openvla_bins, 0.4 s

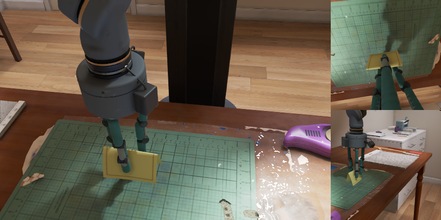R -70 82 574, 5 73 68, -90 32 -29, 39. Camera 498, -4 -73 -68

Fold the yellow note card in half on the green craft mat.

128 127 124 127 128 128 45
